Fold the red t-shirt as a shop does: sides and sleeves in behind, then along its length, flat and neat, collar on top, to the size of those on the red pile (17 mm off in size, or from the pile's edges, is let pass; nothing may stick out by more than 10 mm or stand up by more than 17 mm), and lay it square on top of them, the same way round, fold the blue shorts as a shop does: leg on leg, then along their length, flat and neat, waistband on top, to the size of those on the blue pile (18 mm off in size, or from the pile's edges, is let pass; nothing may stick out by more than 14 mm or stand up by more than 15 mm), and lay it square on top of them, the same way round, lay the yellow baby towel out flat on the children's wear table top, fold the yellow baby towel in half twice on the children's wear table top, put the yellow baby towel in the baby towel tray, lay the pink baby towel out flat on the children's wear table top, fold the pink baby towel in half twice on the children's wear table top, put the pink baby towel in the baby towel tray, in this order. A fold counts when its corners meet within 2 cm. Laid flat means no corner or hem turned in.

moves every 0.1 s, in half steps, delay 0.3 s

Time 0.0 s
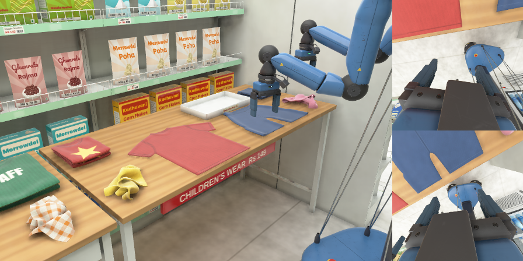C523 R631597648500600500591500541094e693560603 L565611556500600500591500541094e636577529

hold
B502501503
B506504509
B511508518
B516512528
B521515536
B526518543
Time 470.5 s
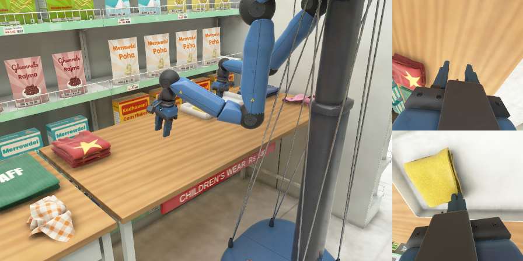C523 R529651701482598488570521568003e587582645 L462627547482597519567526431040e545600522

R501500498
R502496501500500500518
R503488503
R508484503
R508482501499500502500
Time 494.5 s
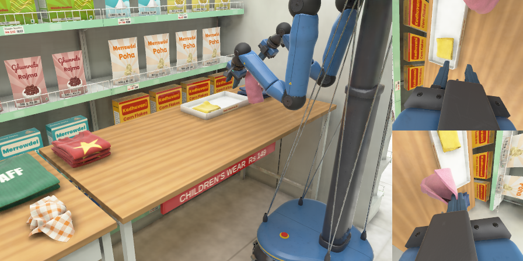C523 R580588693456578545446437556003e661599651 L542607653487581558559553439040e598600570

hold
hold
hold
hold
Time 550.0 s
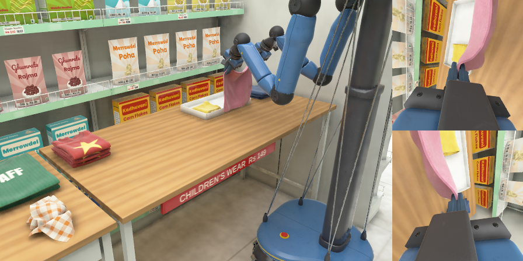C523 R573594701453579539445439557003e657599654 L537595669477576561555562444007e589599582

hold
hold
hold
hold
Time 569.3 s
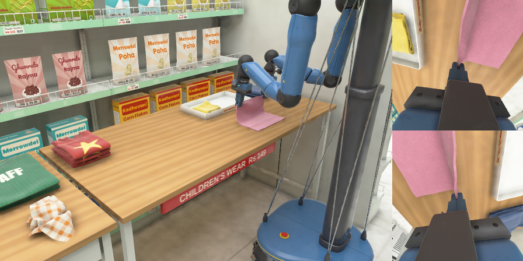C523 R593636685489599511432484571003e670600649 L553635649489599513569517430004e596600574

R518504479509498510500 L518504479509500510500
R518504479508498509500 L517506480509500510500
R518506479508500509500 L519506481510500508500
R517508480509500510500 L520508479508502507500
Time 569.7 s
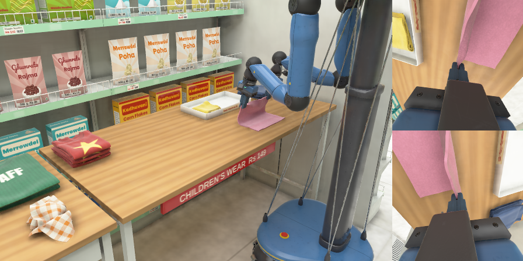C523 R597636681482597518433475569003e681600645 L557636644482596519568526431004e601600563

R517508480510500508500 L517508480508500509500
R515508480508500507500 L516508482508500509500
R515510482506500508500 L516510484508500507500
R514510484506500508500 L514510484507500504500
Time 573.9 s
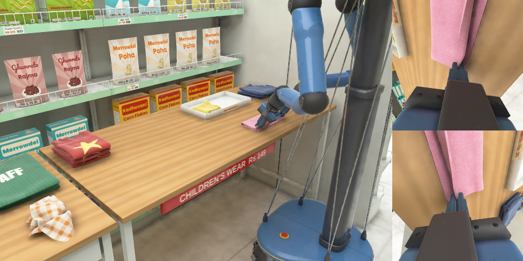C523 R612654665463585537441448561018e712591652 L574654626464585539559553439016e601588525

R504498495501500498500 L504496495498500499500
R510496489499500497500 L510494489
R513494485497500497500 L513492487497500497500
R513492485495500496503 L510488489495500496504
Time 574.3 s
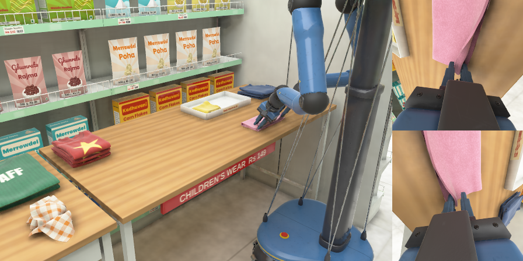C523 R612653665464585538441448561018e712591652 L574654626464585538559553439018e601588525

R510490491494500494500 L506484494495500496500
R506486496494500494500 L503482497496500494500
R503480499492500493500 L500478500494500494500
R501476498492500491505 L497472501492500493504
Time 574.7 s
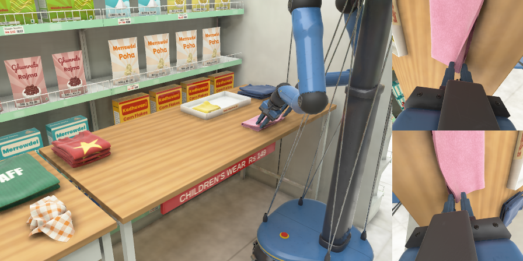C523 R615652662466588535439452563021e713591653 L576651623466587536560550438022e600588524

R498474499492500491500 L497472501492500493500
R498474499491500490500 L497474501492500493500
R496476501491500490500 L495476503492500491500
R493480502492500493505 L491480503492500491508
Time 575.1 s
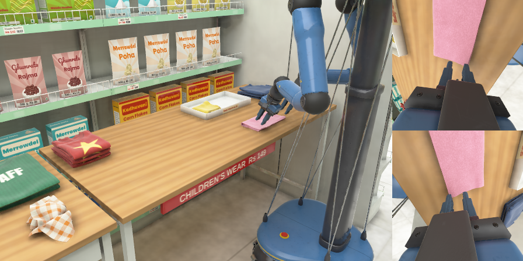C523 R615647662472591529436459565026e712592650 L576645623470590531563543435026e604589526

R490482505492500493500 L486482504492500493500
R489484507492500491500 L485484506494500494500
R485486508494500494500 L483486507494500494500
R485488508494500494503 L483488507493500496500
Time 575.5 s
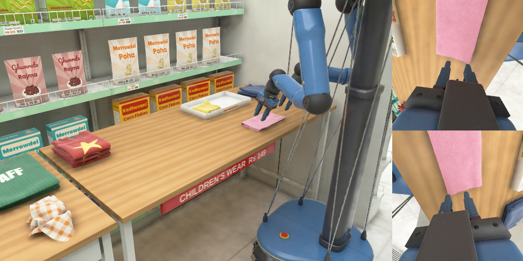C523 R614642662477595523434468568031e707594646 L574641624476594525565535433034e607591532

R489490509496500494500 L485492506495500496500
R489490507497500497500 L488494504497500497500
R494494504497500497500 L492496504
L497498501498500499500
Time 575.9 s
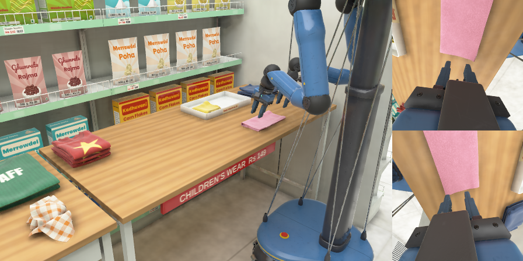C523 R610639664482597518432475569034e700596644 L570638626480596521567529431034e609594539

hold
hold
hold
hold
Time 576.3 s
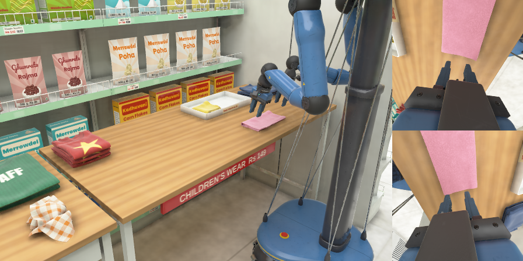C523 R610638665483597517432476570034e697597644 L569638626481596520567528431034e609595541

R506500506499506502500 L504500506500492500500
R512498515497514501500 L509500511501486498500
R512496521497516501500 L509500516501484498500
R513496525497518501500 L511500516501482498500
R514496526497520501500 L513498519499480497500
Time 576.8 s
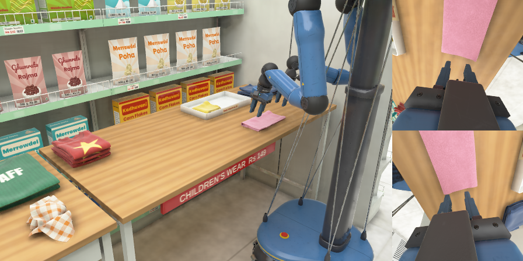C523 R612638667484597517437477574034e698597643 L570638628480596519572527436034e608595541

R516496527497522503503 L514498522499478497500
R518496529497524503500 L514500520501476496500
R519496532495524503500 L516500522501474496500
R520496534495526503500 L517500525499472497500
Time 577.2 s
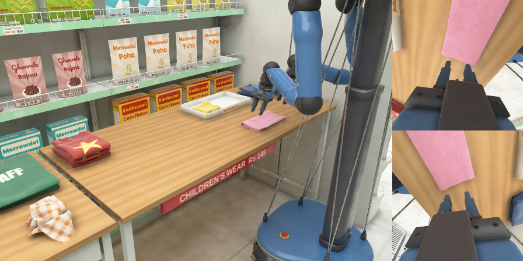C523 R615637673485597517450478584034e699596640 L573638632479597515582526448034e604597546

R522496535497528503500 L519500525499472497500
R521496537497528503500 L520500528499472496500
R521496537496530501504 L522500529501470496500
R521498537495530503500 L523500527501468496500
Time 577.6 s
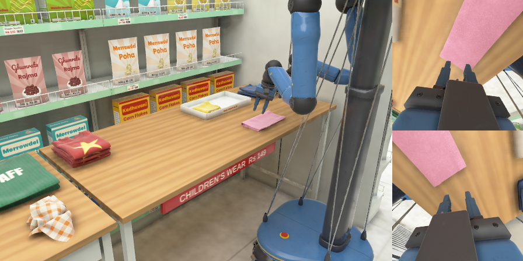C523 R619637679485598516467480592037e698596635 L577638637478597511590524465034e600599553

R521498539495530503500 L523498525499468496500
R521498537495532503500 L525498527499468496500
R521498537495532503500 L526500528499468496500
R521498537495534503500 L528500529499468496500
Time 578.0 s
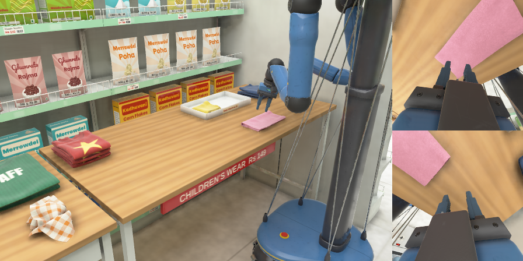C523 R624636688487598515489483598041e693597632 L582638643479598506597522488034e598600562

R521498537495534503504 L528500529501470496500
R520500536495534503500 L529502527501470496500
R518500535495534503500 L529504527499470496500
R518500535495534503500 L528506529499472496500
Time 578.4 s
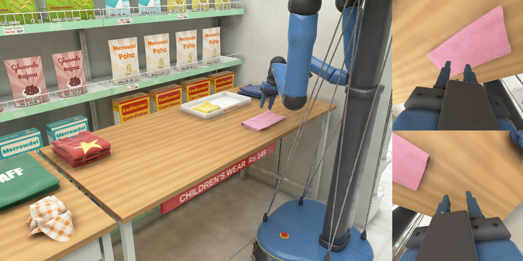C523 R629636696489598514515488598041e688597631 L588638649480598501597519512034e598600571

R516500533495532503500 L528508529501474496504
R518500529495530503500 L528510529501474496500
R516498529497530503505 L529510527501474496500
R514498526497528503500 L527510526501474496500
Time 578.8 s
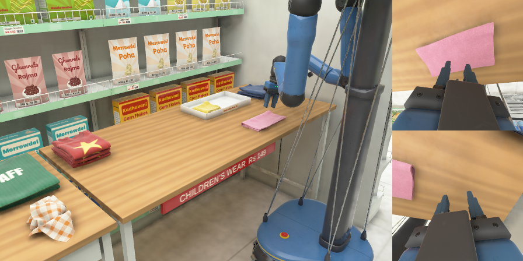C523 R633636704490599512541493591045e683599633 L594639655483599497593517534034e599600579

R513500525495526503500 L525510525499476496500
R511500523495524503500 L524512523499478497500
R510500520497522501500 L523512520501478498500
R509500518497518501500 L521514520501482498500
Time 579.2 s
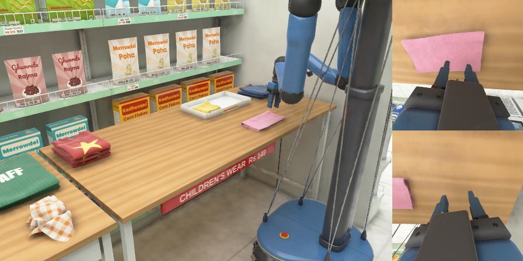C523 R636636710490599511560497580050e679599636 L601642661487599494585514551038e600599587

R508500515497516501500 L519516519501486498500
R506498508 L516518516501488498500
R501498503500502500500 L514520515501490498500
L513520513501490498500
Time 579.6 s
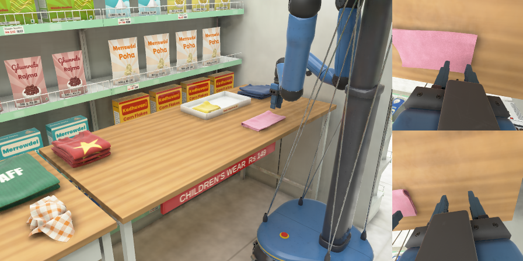C523 R638636714490599510572500570050e677600639 L606646666489599492576514564038e601598592

L511516510501492498500
L508508507
L503502503500498500500
hold
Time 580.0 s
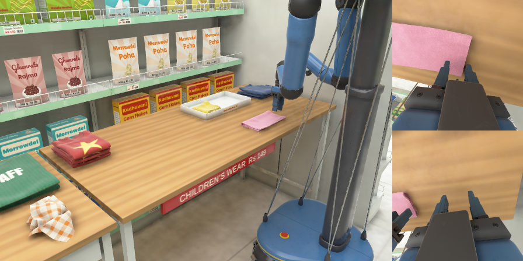C523 R638636714490599510572500570050e677600639 L608650668491599491572513569038e602597595

hold
L500506500
L500512500
L500514500
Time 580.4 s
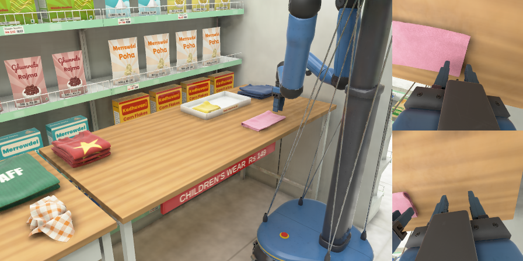C523 R638636714490599510572500570050e677600639 L609650669491599491571513569038e602597595

L500516500
L502518501
L502520501
L500518500
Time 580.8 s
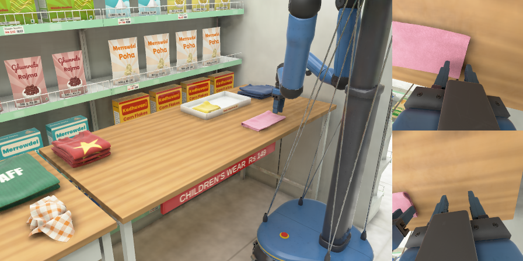C523 R638636714490599510572500570050e677600639 L609653669491599491571513569038e602597595

L500516500
L500514500
L502512501
hold
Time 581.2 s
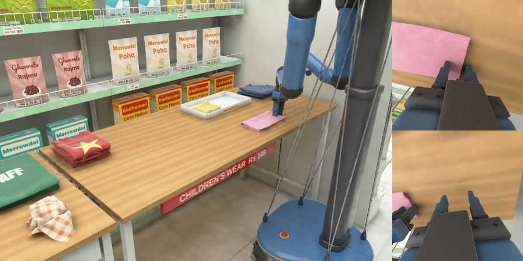C523 R638636714490599510572500570050e677600639 L609657669491599491571513569038e602597596

L500506500
hold
hold
L500506500503500499500
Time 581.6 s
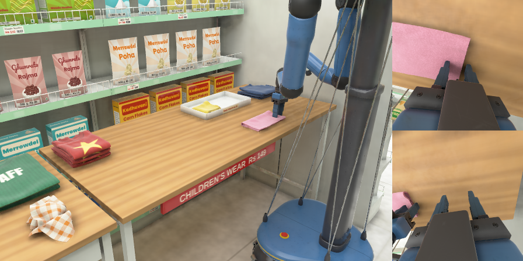C523 R638636714490599510572500570050e677600639 L609658669491599491571513569038e602596596

L500508500503500497495
L499508497504500495500
L499508497506500496500
L499508497503500497505
hold
L500510500501500498514
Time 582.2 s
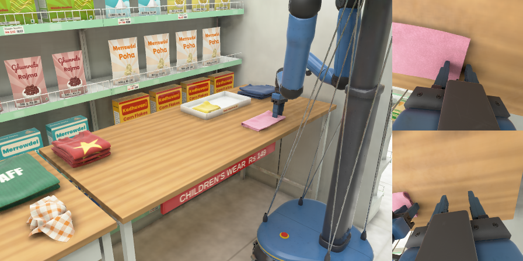C523 R638636714490599510572500570050e677600639 L609659669493599493571510570034e601597594

hold
L499508497501500498486
hold
hold
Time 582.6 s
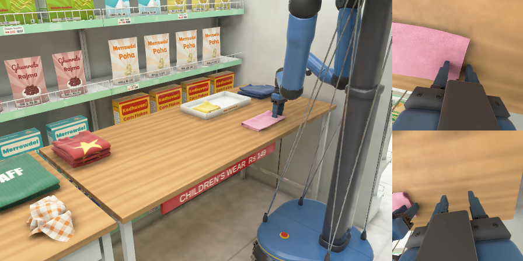C523 R638636714490599510572500570050e677600639 L609659669493600494571509570047e601597594

hold
hold
L503510499497500501500
L503510499494500504496
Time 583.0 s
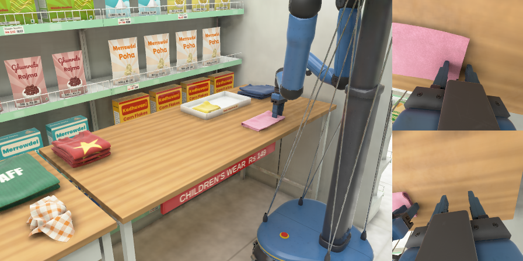C523 R638636714490599510572500570050e677600639 L608658669493600494571509570033e601597594

L501510498494500504500
L499508497497500501493
L497510497497500501500
L496510494497500503496
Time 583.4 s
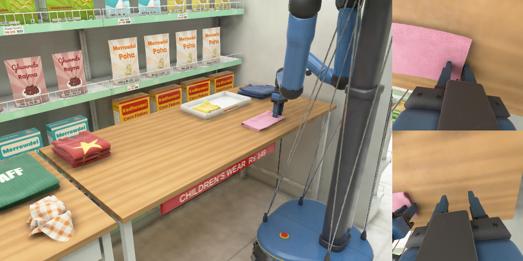C523 R638636714490599510572500570050e677600639 L609659669490599491571513569030e602596596

L496508494497500503500
L496508494495500503495
L496508492494500506500
L496508494493500508495
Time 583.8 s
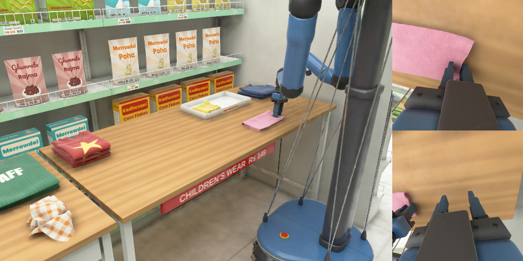C523 R638636714490599510572500570050e677600639 L608658669488599489570517569021e602596597

L494508492492500506500
L494508494494500504496
L494508492494500504500
L494508492496500505495
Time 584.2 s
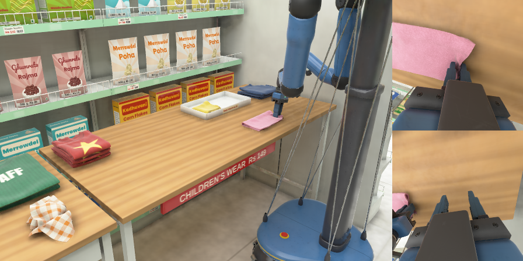C523 R638636714490599510572500570050e677600639 L607658668483597484569524568012e603595599

hold
L497510495498500499500
hold
hold
